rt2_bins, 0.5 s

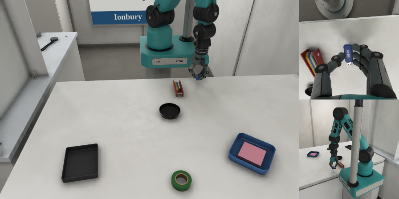R 283 170 51, 0 0 -100, 0 100 0, 14, tips 0 -16 122, 19 13 123, 0 13 123, -19 13 123. Camera 1220 -117 635, -79 4 -61, 5 100 0

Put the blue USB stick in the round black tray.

0 139 122 139 128 128 128 254 128 128 128 128 128 128 128 128 128 128 128 128
